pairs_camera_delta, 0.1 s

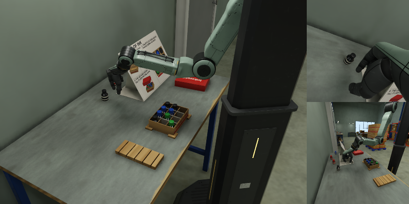R -196 -69 1401, 2 83 56, -55 -46 70, 20, tips 20 29 149, 20 84 150, 8 52 89, -13 48 80. Base. Camera 842, -1 -83 -56

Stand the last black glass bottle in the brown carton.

position x=-42 y=-7 z=+31 rotation rx=+0.0 ry=-2.8 rz=-1.3 grip=-1 thumb thumb_x=+0 thumb_y=+0 thumb_z=+0 index index_x=+0 index_y=+0 index_z=+0 middle middle_x=+0 middle_y=+0 middle_z=+0 ring ring_x=+0 ring_y=+0 ring_z=+0 | base forward=+0 left=+0 turn_left=+0.0
